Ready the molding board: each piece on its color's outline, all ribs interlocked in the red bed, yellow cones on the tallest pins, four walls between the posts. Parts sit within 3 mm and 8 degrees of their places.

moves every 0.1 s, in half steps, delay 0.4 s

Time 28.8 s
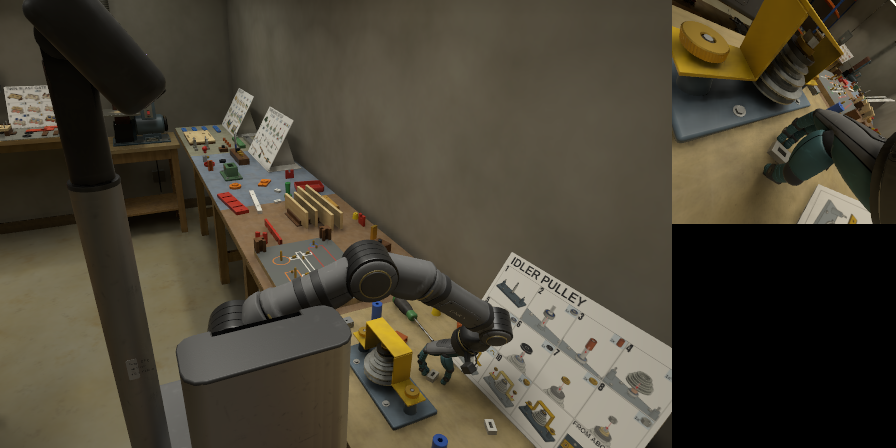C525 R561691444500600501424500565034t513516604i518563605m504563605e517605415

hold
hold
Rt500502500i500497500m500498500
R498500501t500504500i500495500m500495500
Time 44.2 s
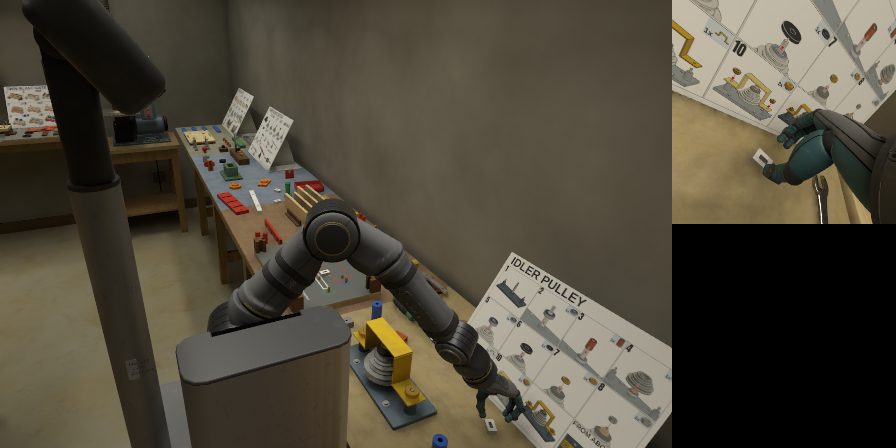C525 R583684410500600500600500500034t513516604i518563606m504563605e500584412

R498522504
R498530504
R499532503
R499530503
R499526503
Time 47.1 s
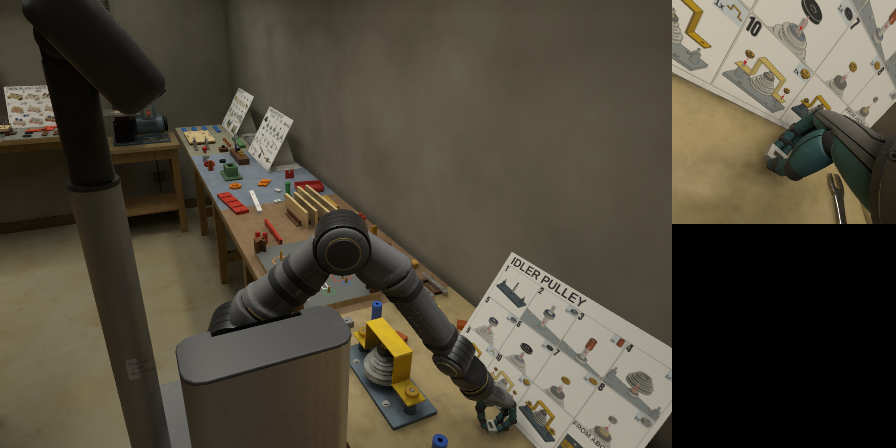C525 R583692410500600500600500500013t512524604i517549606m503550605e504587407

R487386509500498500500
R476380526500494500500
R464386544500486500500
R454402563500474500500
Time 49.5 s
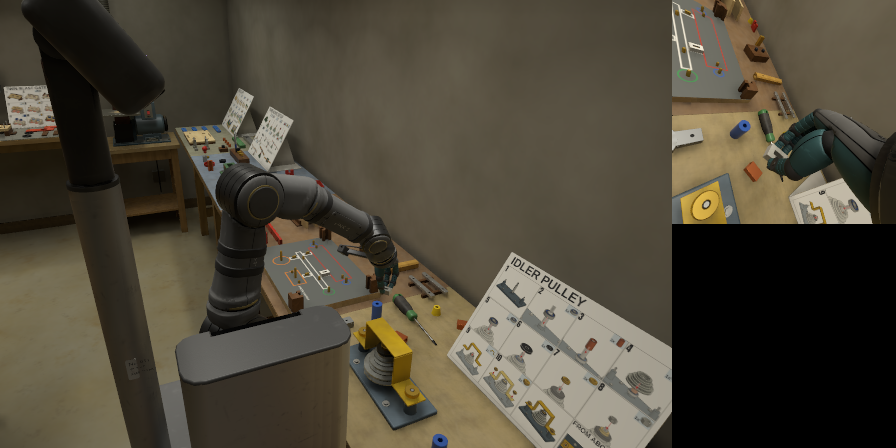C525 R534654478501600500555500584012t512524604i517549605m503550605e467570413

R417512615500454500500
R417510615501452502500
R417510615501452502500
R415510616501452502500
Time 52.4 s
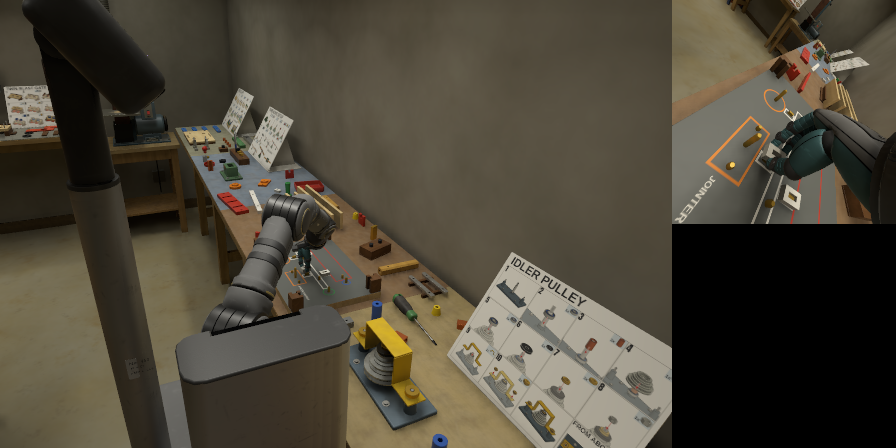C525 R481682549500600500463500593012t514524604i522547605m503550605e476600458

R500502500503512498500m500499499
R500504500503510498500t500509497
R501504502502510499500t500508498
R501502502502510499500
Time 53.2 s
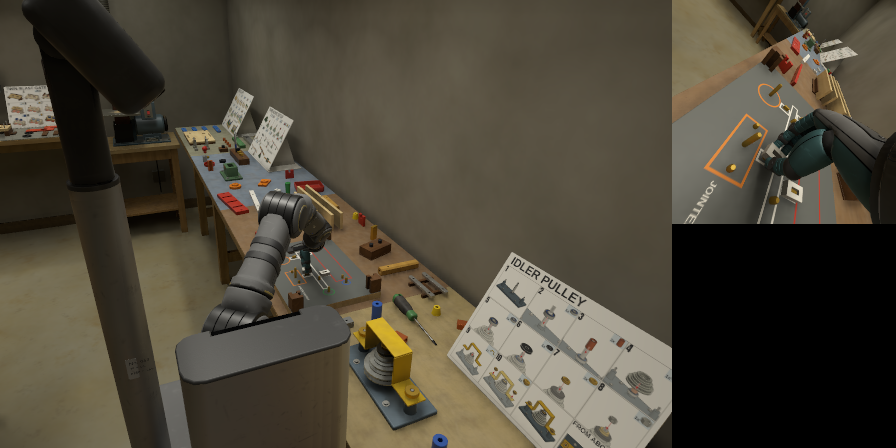C525 R481683549502600503474498596013t515523604i518549606m504549604e475598458

hold
hold
R500500500500496500500
R499500498500494500500
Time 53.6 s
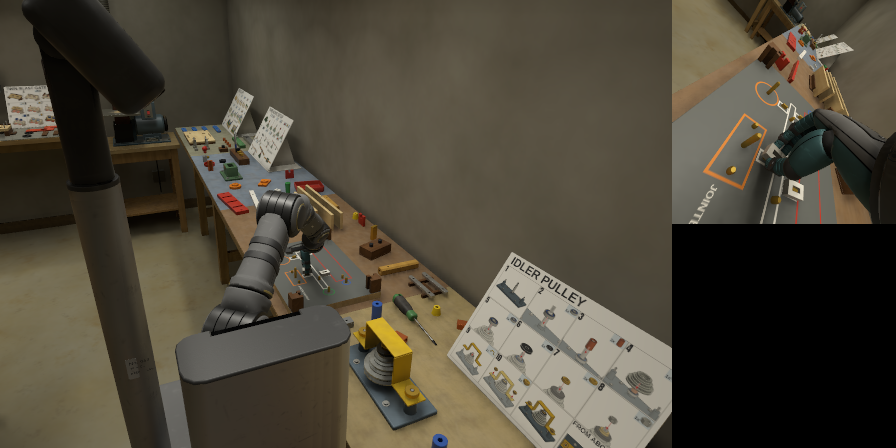C525 R481683549502600504478497597014t515523605i518549605m504549604e474598458

R499500498500490500500
R500498500500488500500
R500498500498488501500
R500500500498488501500t500508498m500500501
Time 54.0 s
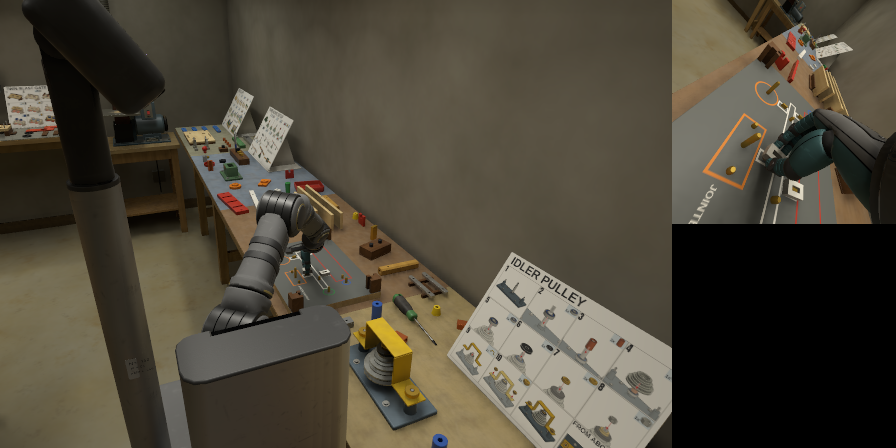C525 R482683549502600504478497597014t514523605i518549606m504549604e474598457

R500500500498488501500
R500500500498486501500
R500500500498486501500
R499500498498486501500
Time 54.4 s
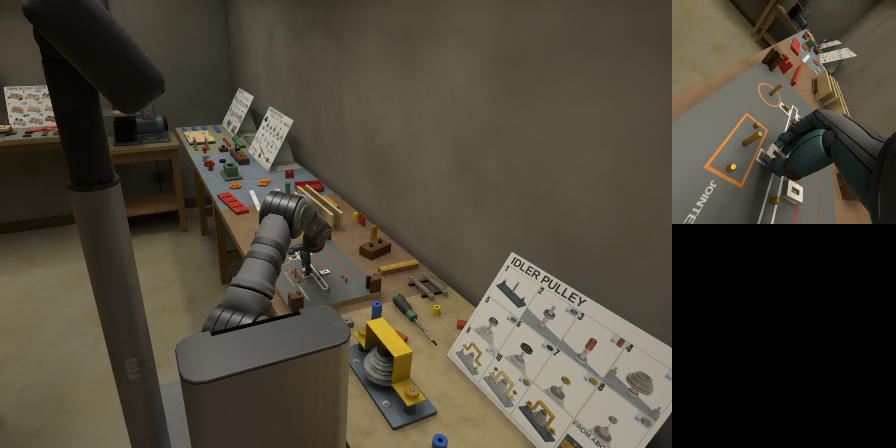C525 R481683549502600504473497596014t514523605i518549606m504549604e475598457

R500500500500488500500
R500498500500488500500
R498500501500488500500
R498500501498488501500
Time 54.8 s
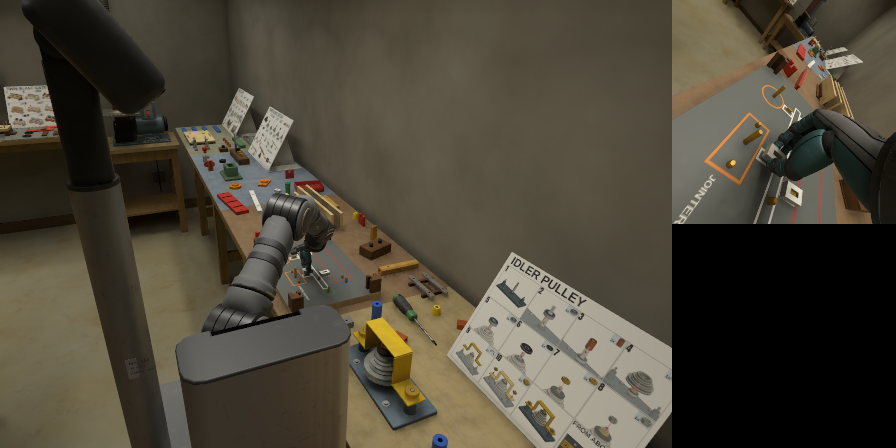C525 R482683549501600503466498594014t513523604i518549606m504550606e477599458

R497506499
R499510498498494501500m500498499
R499514498
R500514500
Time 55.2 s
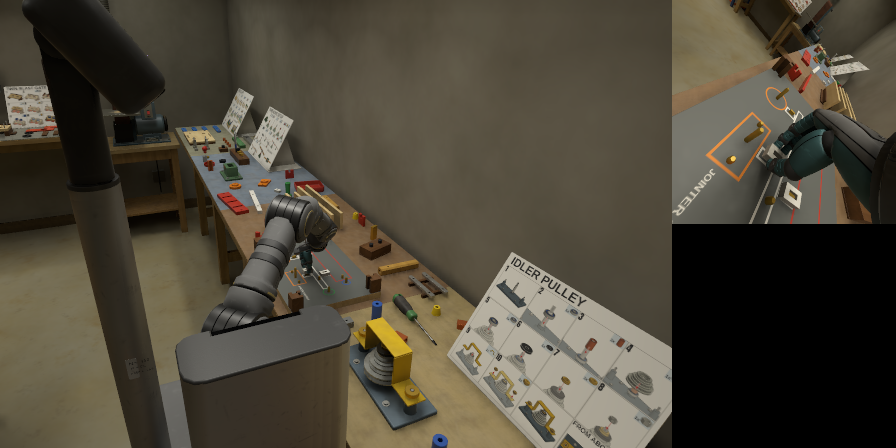C525 R482683549501600503459498591014t513523604i518549606m504550606e478601458

R502514499
hold
hold
R500500500
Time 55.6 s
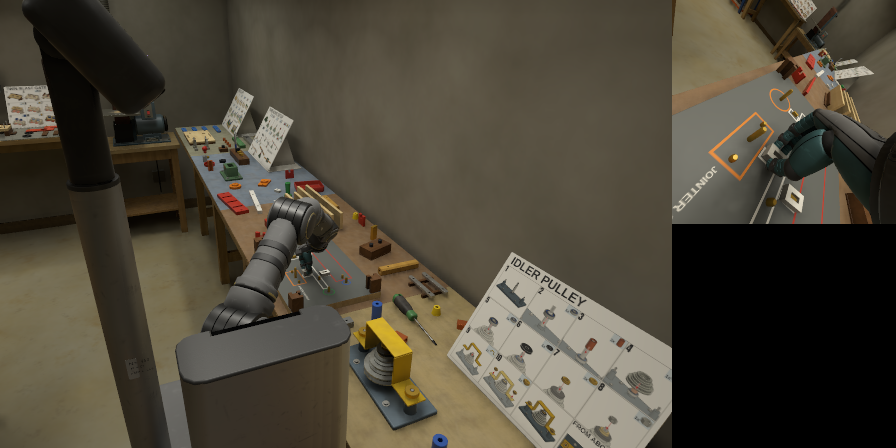C525 R481684549500600502456498590014t513523604i518549606m504550605e479602459

hold
hold
Rt500505499i500494498m500499499
Rt500502500i500498500m500499500
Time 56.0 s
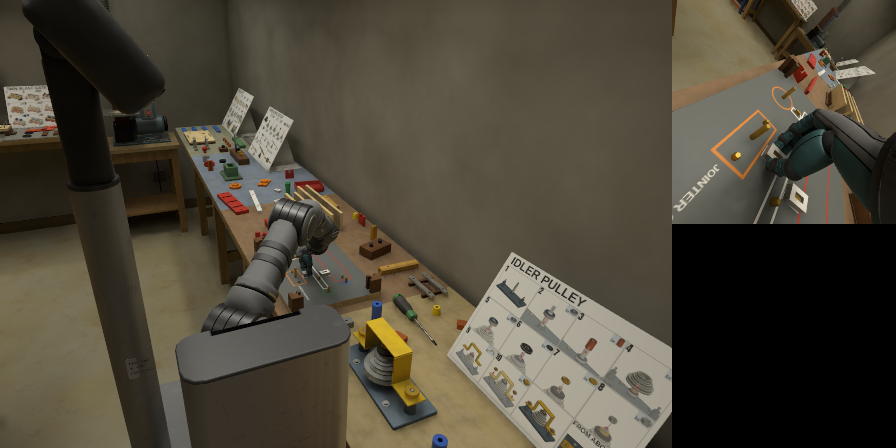C525 R481686549500600502455498589014t513523604i518549606m504550605e479603459

Rt500499500i500501500m500501500
Rt500499500i500501500m500502500
Rt500498500i500502500m500502500
Rt500498500i500502500m500503500
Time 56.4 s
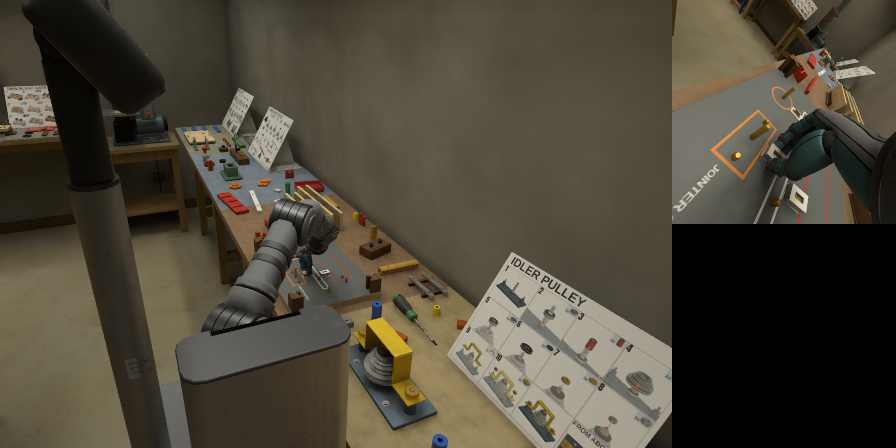C525 R481686549500600502455498590014t513523604i518549606m504550605e479603459

Rt500495500i499507499m500507500
Rt500492500i500513499m500511500
Rt500494500i500511499m500509500
Rt500498500i500507500
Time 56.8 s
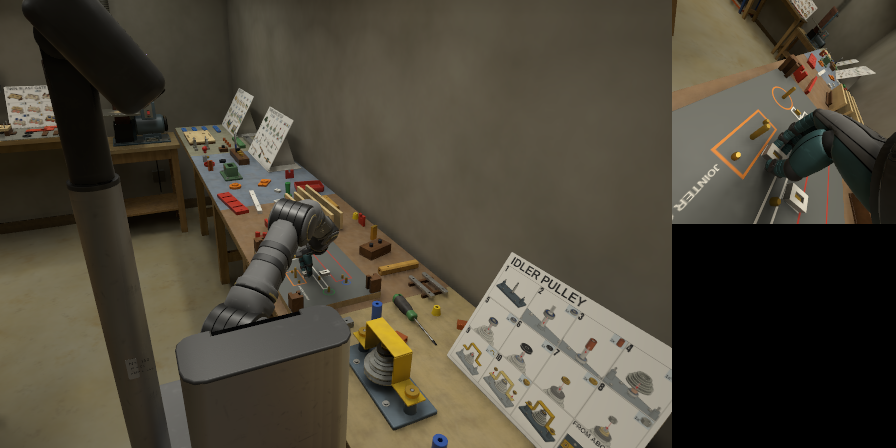C525 R481686549500600502455498590017t513521605i518551606m503552605e479603459

hold
hold
R500498500i500499500
R500490500
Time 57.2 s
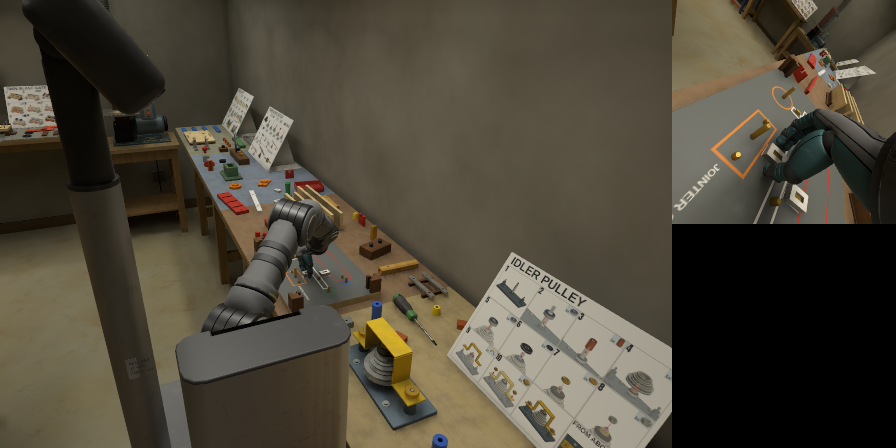C525 R481686549500600502455498589033t513515605i518561606m503561605e479603459

R500480500
R499466498
R499456498
R500452500
R498454501
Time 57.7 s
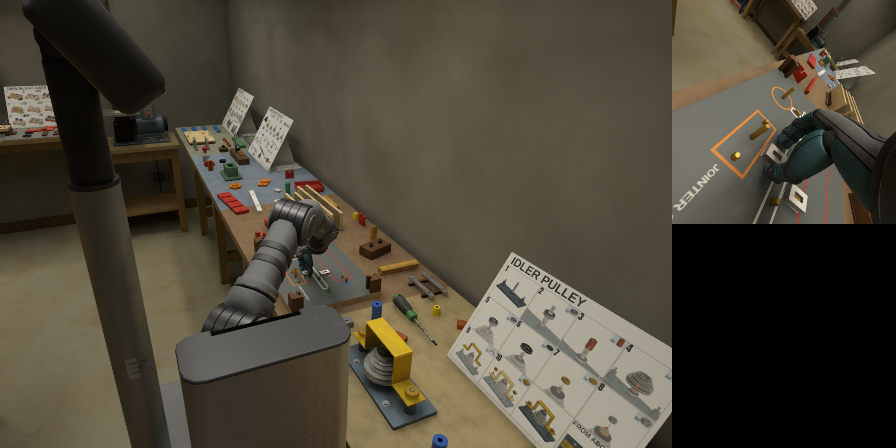C525 R481686549500600502455498589035t513515605i518563606m503563605e479603459

R498468501
hold
hold
hold
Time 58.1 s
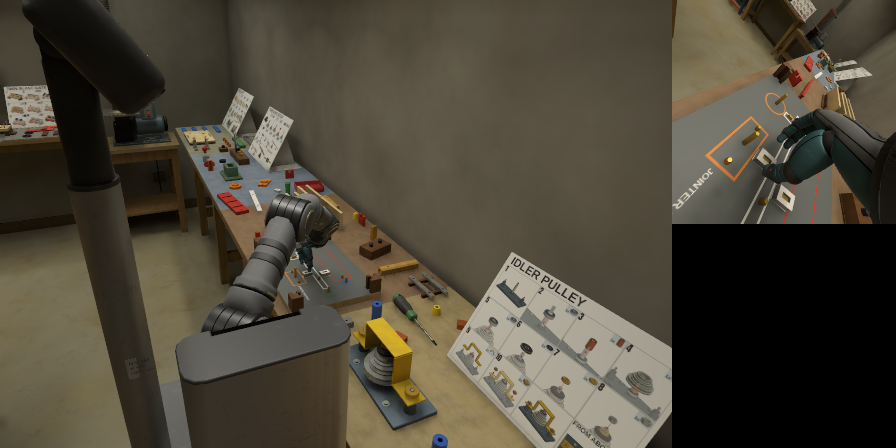C525 R481679549500600502455498589034t513515605i518563606m503563605e478600458

R500498500
hold
R502496499
R505482494500506500500
R511464488500512500500i500501500
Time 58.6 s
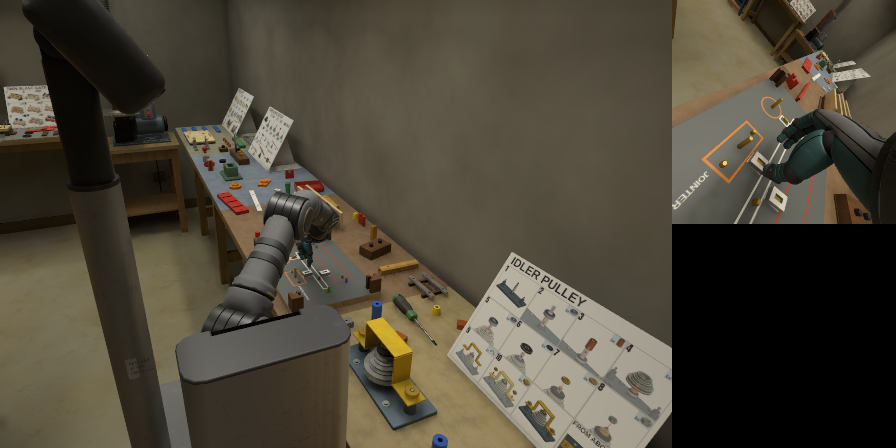C525 R481676549500600502455499589034t513515605i518563606m503563605e478598457

R517440476500520500500
R524422464500526500500m500501500
R534410450500534500500
R542406435500538500500t500499500
R554418417500542500500
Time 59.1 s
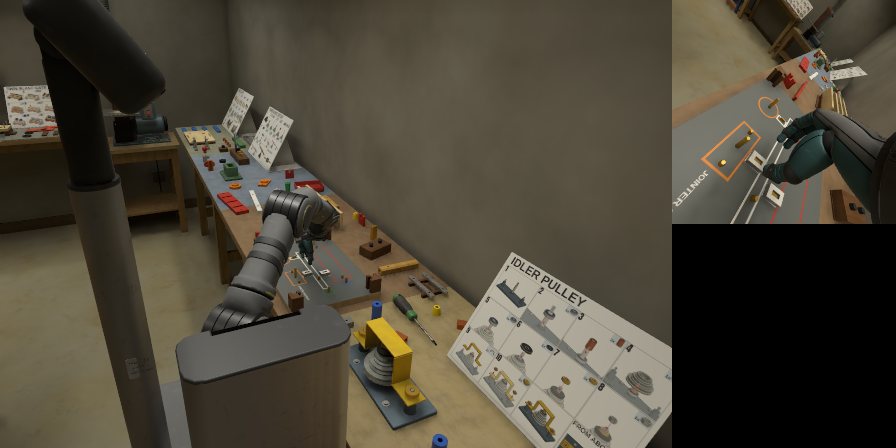C525 R482673548500600502459498591035t513515605i518563606m503563605e477597456

R563434404498544501500i500501500m500501500
R568454393498544501500
R570472389498542501500
R570484387498540501500
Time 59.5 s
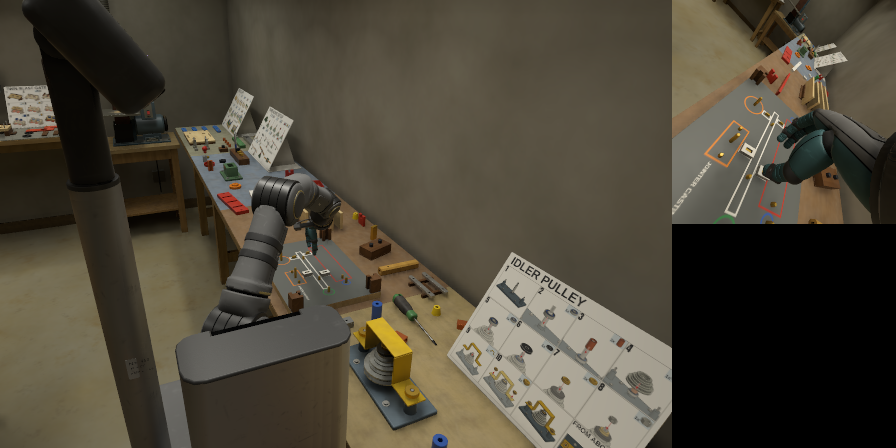C525 R487660540501600502475498597036t513515605i518563606m503564605e474586447

R571490384498540501500t500499500
R571490384497540499500
R570490382497540499500i500501500m500501500
R570492382497540499500
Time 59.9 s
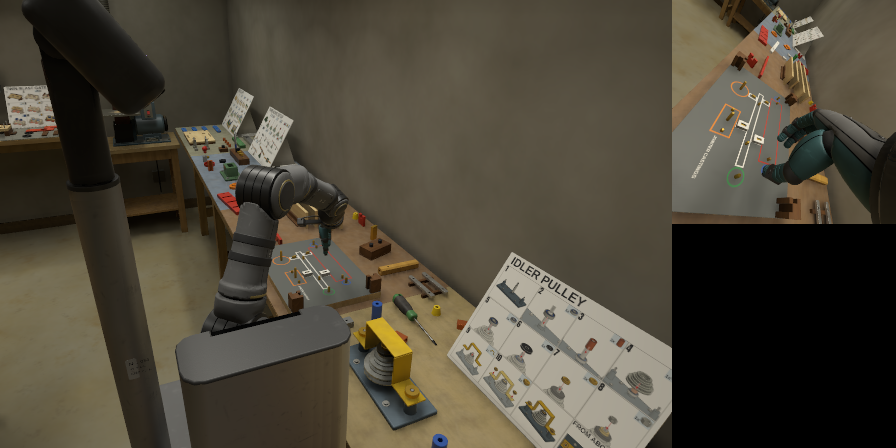C525 R498652524501600502498498600037t513515605i518564606m503564605e470576434

R570492382498538501500t500499500
R571492384498538501500
R572492385498538501500i500501500m500501500
R572492385497540499500
